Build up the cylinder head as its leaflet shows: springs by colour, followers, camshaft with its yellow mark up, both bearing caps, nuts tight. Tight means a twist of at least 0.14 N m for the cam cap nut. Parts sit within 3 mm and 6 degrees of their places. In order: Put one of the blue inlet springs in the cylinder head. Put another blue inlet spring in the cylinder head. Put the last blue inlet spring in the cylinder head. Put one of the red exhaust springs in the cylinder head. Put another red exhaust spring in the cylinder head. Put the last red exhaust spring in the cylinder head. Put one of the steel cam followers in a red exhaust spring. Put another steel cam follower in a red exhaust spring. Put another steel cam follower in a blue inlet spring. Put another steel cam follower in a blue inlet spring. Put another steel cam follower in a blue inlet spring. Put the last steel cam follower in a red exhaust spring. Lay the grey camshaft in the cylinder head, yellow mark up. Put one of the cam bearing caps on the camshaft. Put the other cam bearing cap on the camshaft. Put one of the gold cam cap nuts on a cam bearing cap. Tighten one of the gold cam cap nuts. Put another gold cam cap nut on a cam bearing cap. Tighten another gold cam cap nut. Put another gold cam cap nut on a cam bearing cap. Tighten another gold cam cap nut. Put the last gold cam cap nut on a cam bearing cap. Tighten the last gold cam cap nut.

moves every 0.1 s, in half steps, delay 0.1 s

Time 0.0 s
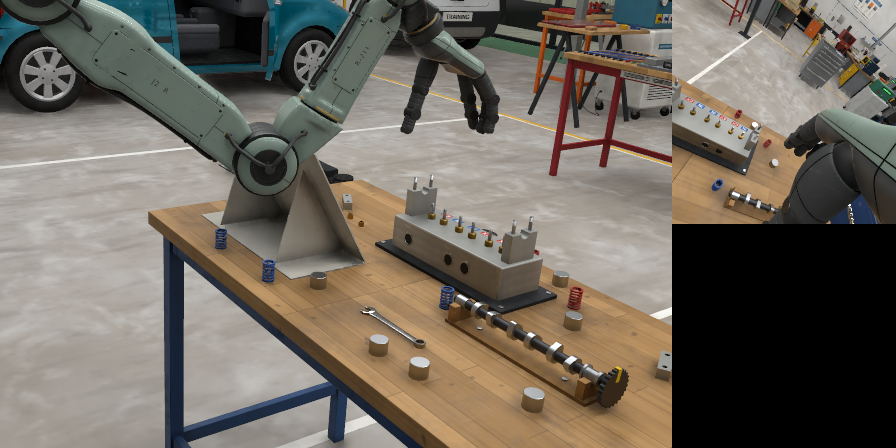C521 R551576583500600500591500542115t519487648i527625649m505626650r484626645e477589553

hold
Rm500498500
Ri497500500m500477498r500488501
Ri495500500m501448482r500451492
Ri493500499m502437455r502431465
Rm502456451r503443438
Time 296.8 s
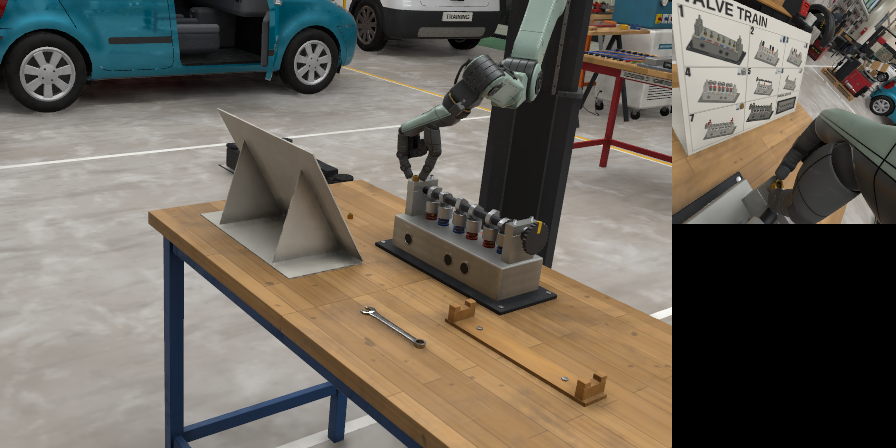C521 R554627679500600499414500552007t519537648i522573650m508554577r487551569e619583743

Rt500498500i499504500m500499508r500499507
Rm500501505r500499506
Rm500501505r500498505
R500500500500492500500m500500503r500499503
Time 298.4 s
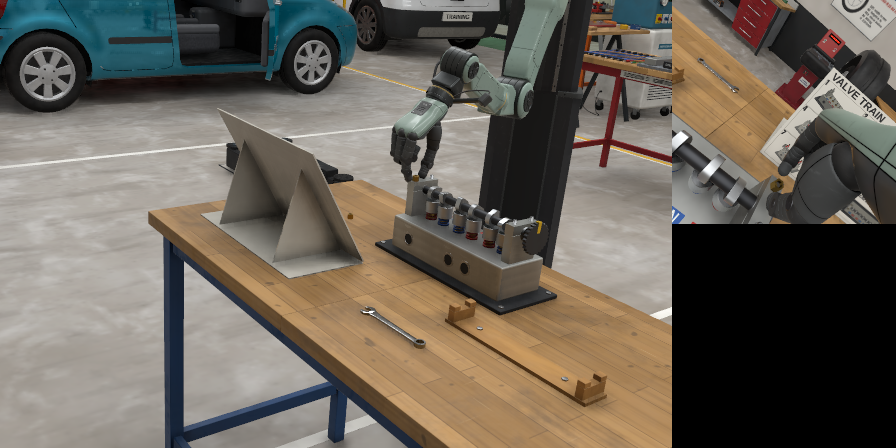C521 R553627678500600501427501432012t519534648i521578650m508553590r487548579e621598766

R498500499498432499500
R500500500499432497500
R501500498499430497500
R501500498499428497500
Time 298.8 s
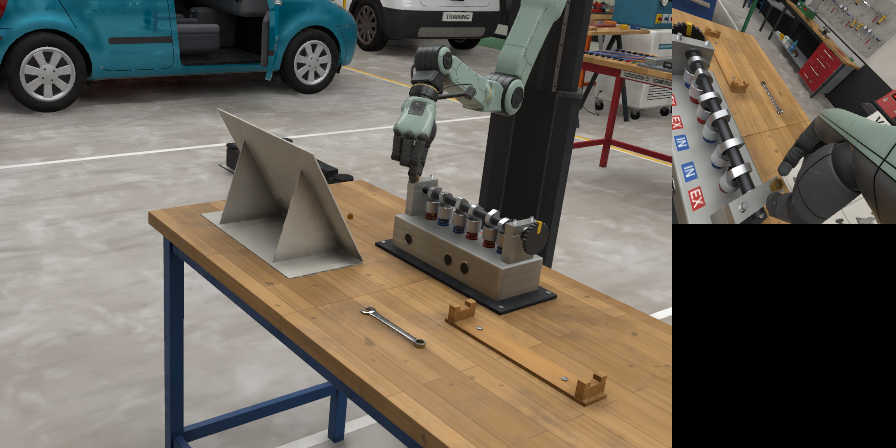C521 R553627678499600501471501404012t519534648i521578650m508553590r487548579e615597768

R499500497499426497500
R498500499501426498500
R500498500501426498500
R503498499501426498500
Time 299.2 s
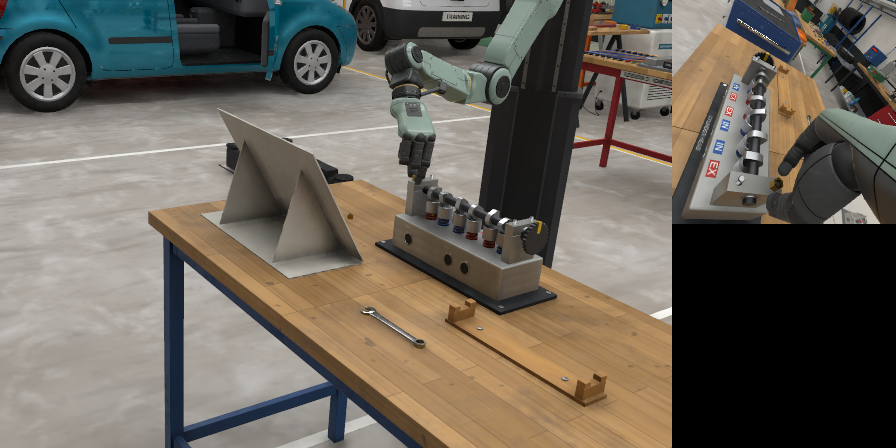C521 R553627677499600501526501403012t519534648i521578650m508553590r487548579e604589763

R500498500501428498500
R500498500501432498500
R502498501501440498500
R502498501501446498500
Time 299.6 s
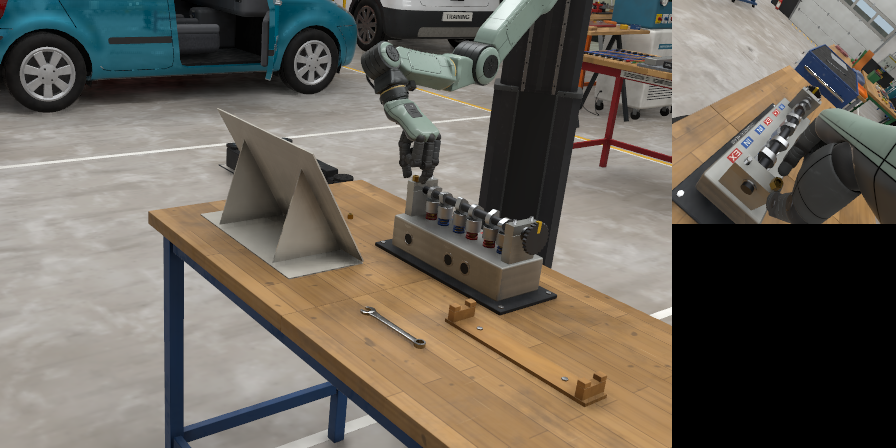C521 R553627677499600500572501430012t519534648i521578650m508553590r487548579e593576754

R502498501501452498500
R500498500502462501500
R500498500502474501500
R502498501500486500500
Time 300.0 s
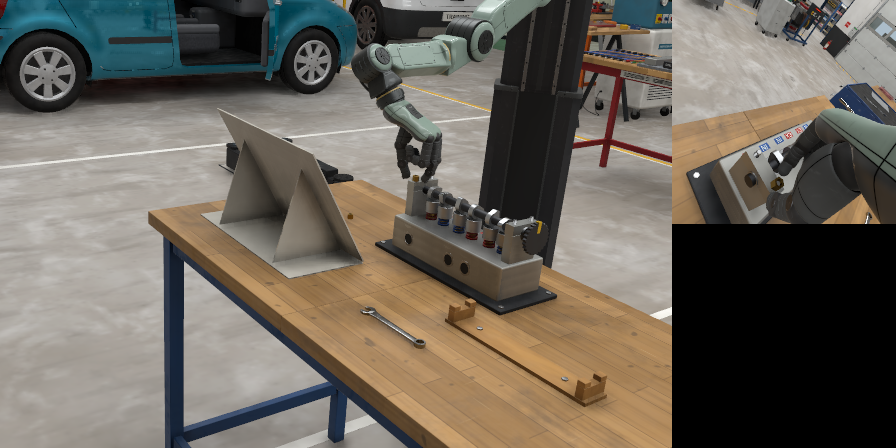C521 R554627677500600500590501457012t519534648i521578650m508553590r487548579e586560746

hold
hold
hold
Rt500503500i500496500
Rt500504500
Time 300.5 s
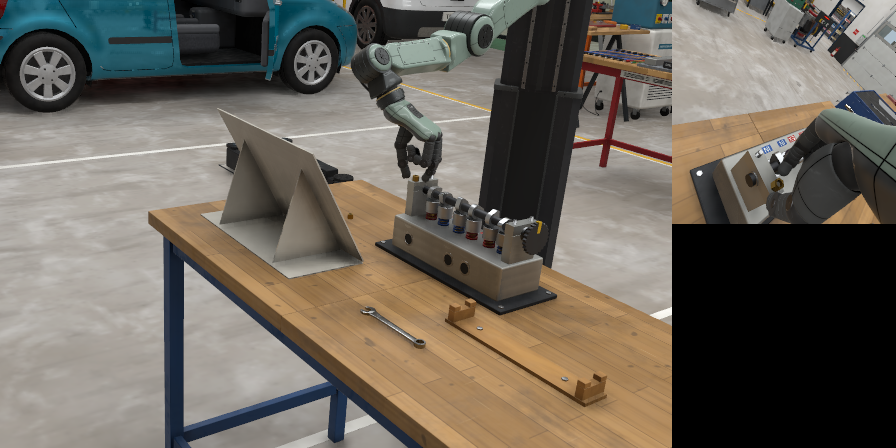C521 R554627677500600500592500461012t519534648i521578650m508553590r487548579e585557744

Ri500496500
Rt500503500i500496500
Rt500503500i500496500
Ri500495500
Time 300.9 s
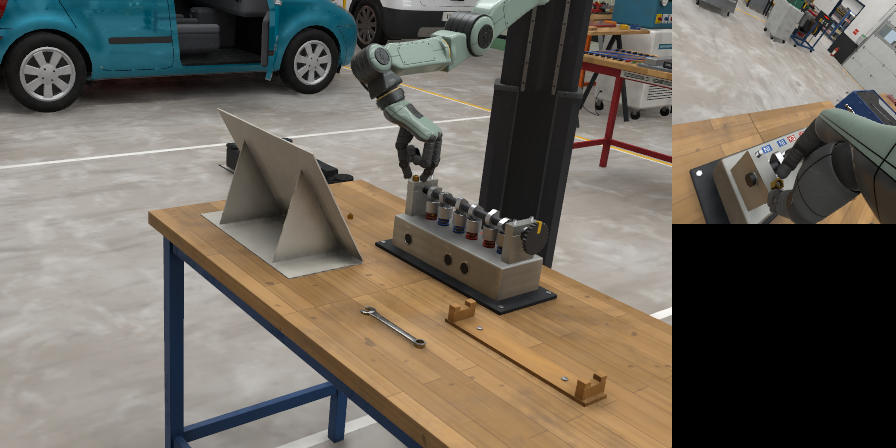C521 R554627677500600500592500461006t519538648i521573650m508553590r487548579e585557744

Rt500503500i501495500
Rt500503501i500500499
Rt500501500i500496499
Rt501513496i502484495m500500497r500500498
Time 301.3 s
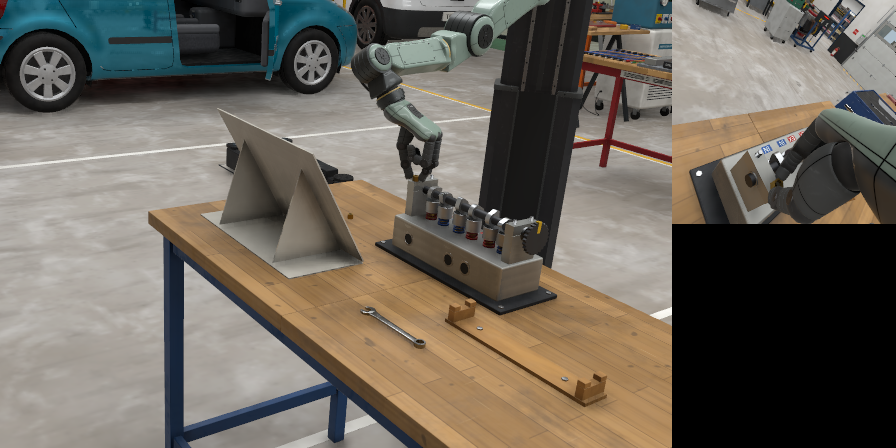C521 R554627677500600500592500461002t519540649i521570650m508553590r487548579e585557744

Rt503525490i505473489m500499496r500500496
Rt503530487i506468485m500500496
Rt504529487m500500496r500500496
Rt504530487i506468485m500500496r500500497
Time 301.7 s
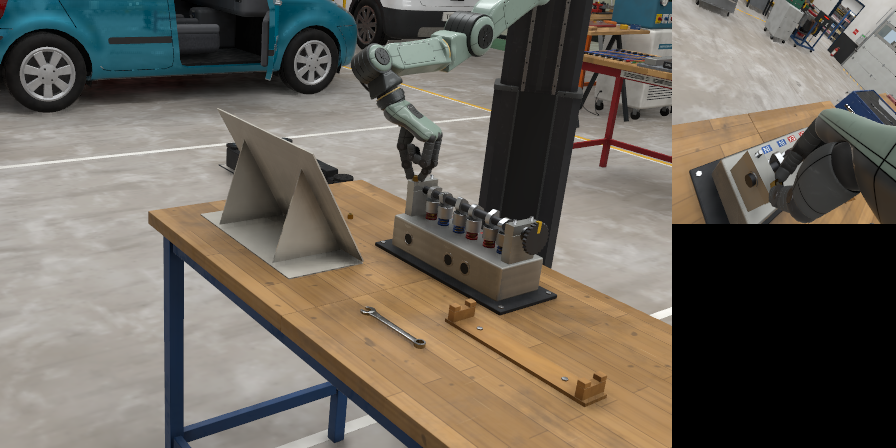C521 R554627677500600500592500461000t519542648i522568650m508552586r487548576e585557744

Rm500500496r500500497
Rm500500496r500501497
R497500501500508500500
R497500501500516500500t506530487m500500496r500501497
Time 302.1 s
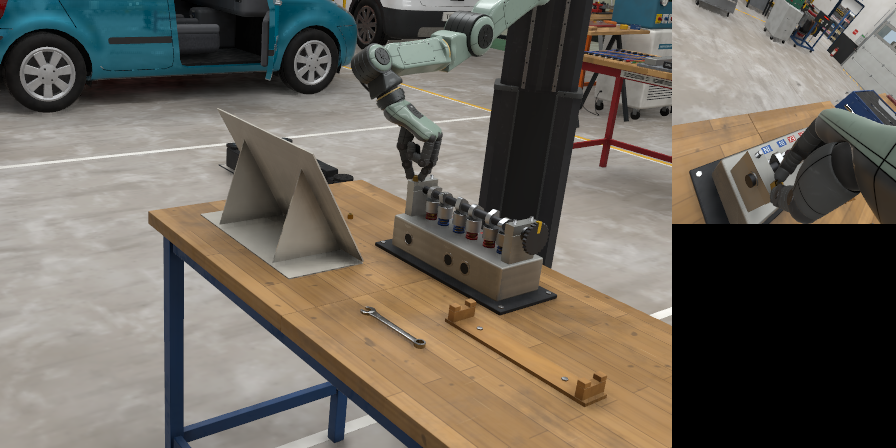C521 R554627677500600500592500461000t518543648i522567650m508553581r487549572e585557744

R497500501500526500500
R498500499500538500500t507530488m500501497r500501498
R498500499500546500500
R497500501499550502500t508530487i505469485r500502499
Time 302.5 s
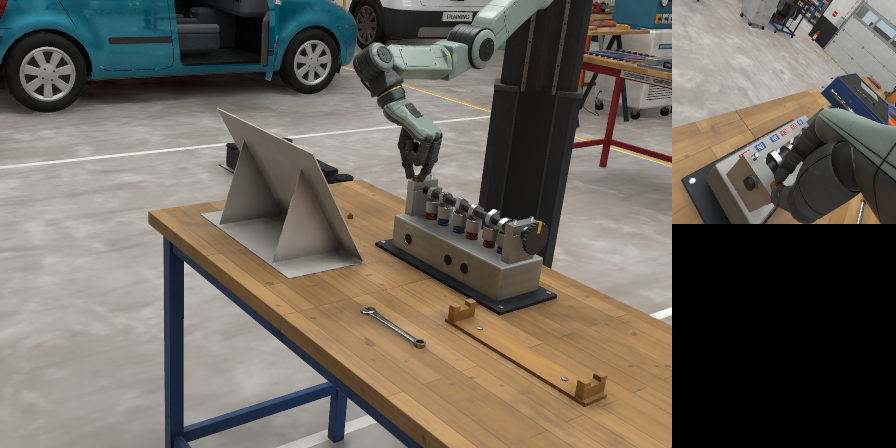C521 R554627677500600501583500444000t517543648i523567650m508553577r487550569e588567749

R497500501499552502500
R497500501500552500500
R497500501500552500500
R497500501500552500500
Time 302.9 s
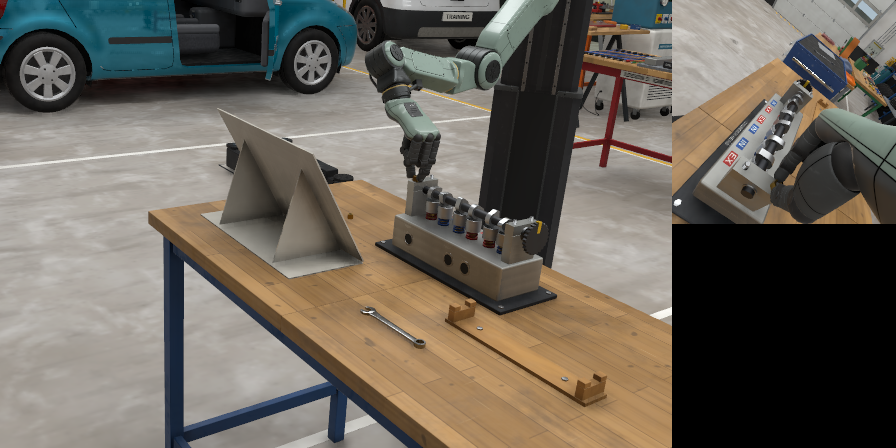C521 R554627677500600501555501416000t518543648i523568650m508554576r487552568e596580758

R500500500500552500500
R500500500499552502500
R499500502499552502500t508530487
R499500502500552500500
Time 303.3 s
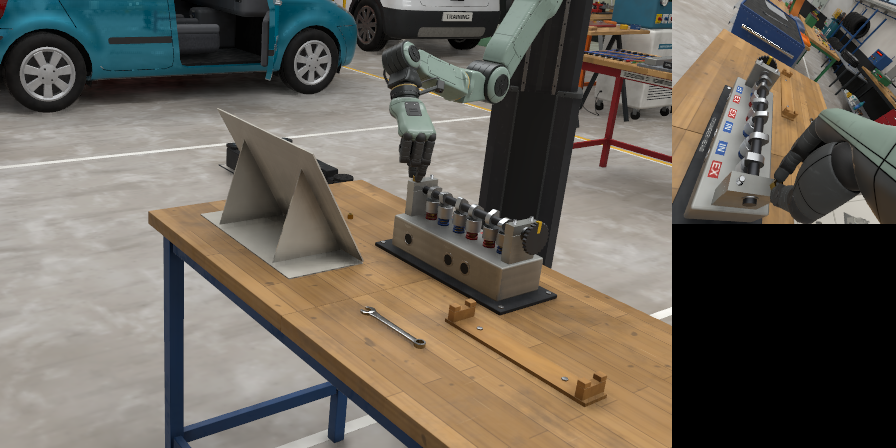C521 R553627677500600501518501402000t518543648i523567650m508554576r487552568e604590764

R498500499500552500500
R498500499499552502500
R499500502499550502500
R500500500502550501500
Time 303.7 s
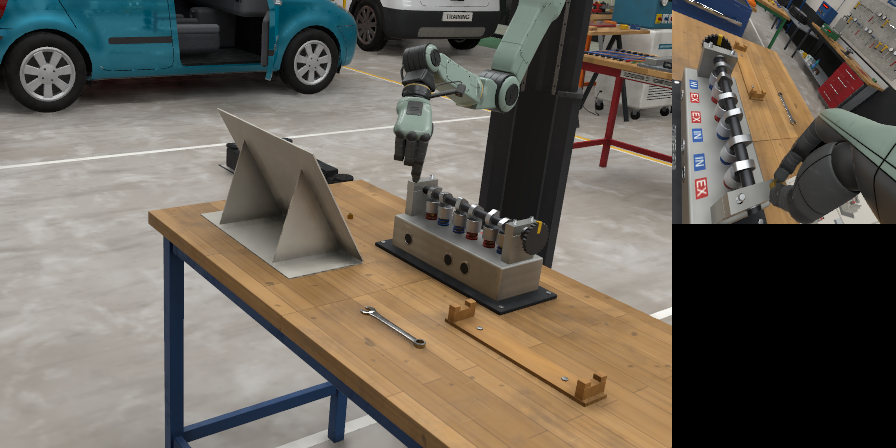C521 R553627678501600500477500403000t519542648i523567650m508554576r487552568e612595767

R500500500502552501500
R500500500500552500500t508531487i505470485
R500500500500552500500
R502498501499552502500
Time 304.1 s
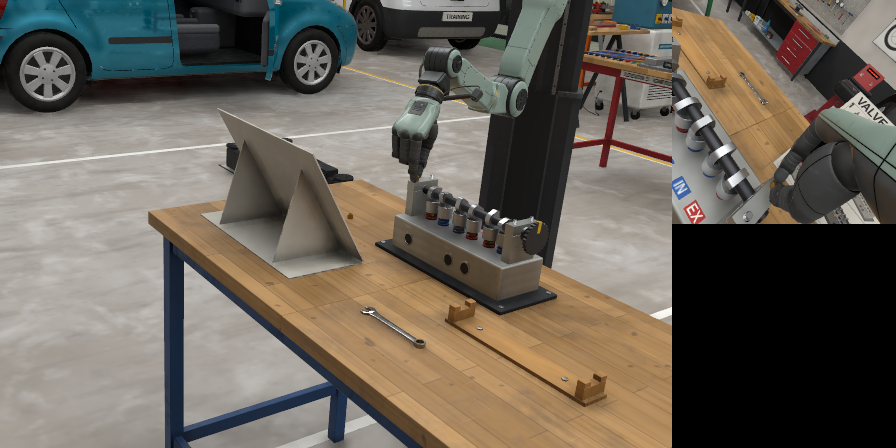C521 R553627678501600500442501419000t519542648i523567650m508554576r487552568e618598768

R502500501501552503500
R500500500502552501500
R500500500502552501500
R500500500500552500500
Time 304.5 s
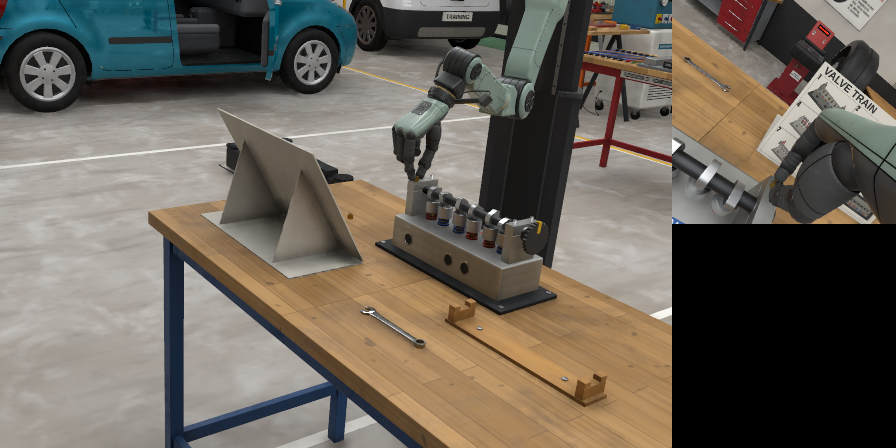C521 R553627679501600500415500448000t519542648i522567650m508554576r487552568e622598765

R501500498500552500500
R503498499502552501500
R501498498502550501500
R501500498503550499500
